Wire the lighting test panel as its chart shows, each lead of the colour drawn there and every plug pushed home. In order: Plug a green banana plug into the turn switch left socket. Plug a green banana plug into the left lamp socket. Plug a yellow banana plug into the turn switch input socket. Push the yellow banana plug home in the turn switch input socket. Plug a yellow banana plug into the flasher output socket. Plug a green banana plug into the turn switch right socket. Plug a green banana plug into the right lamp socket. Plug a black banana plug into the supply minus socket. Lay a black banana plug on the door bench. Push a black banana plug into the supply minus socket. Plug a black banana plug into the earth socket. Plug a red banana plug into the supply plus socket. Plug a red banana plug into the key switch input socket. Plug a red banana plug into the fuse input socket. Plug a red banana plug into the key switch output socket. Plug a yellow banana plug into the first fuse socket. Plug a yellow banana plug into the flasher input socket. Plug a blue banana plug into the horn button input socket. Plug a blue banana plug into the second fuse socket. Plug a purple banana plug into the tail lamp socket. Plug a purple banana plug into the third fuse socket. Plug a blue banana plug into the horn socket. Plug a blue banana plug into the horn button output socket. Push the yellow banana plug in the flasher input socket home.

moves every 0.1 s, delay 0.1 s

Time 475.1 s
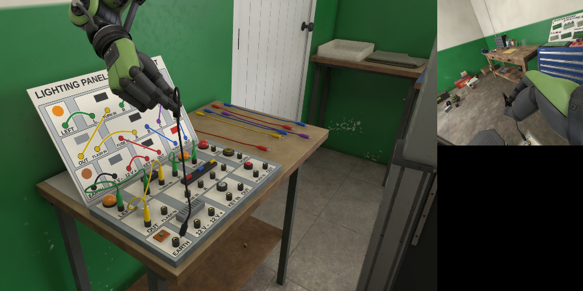C528 R484550377572569496494500400001t515535624i516556625m507545562r490543555e495471421

R513494494499490498500
R510495495499492498500
R507496496499494499500
R505498498
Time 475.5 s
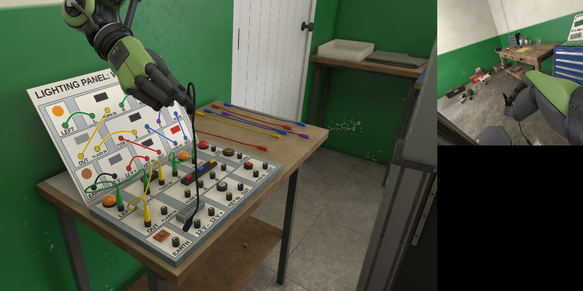C528 R490547374574567506509499400001t515535624i516556625m507545562r490543555e493468416

R503499499500498499500
hold
hold
hold
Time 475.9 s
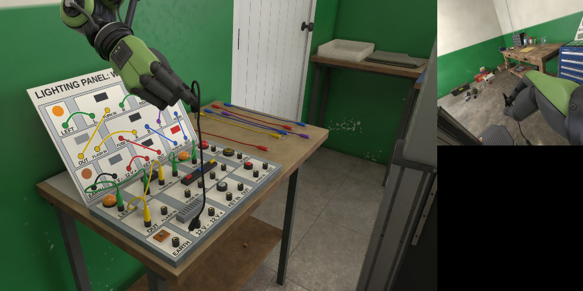C528 R491547374574566508512499401001t515535624i516556625m507545562r490543555e492467414

hold
hold
B500500491
B500500476
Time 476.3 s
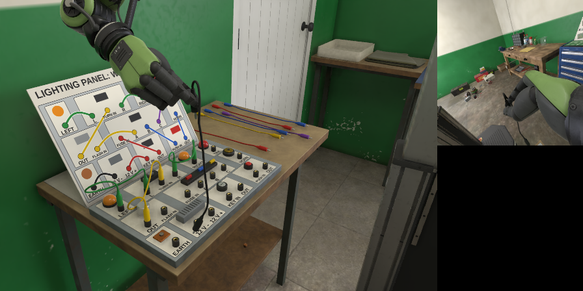C528 R491547374574566508512499401001t515535624i516556625m507545562r490543555e492467414

B500500458
R500500502 B500500445
B500500435
R500500502499501500500 B500500432
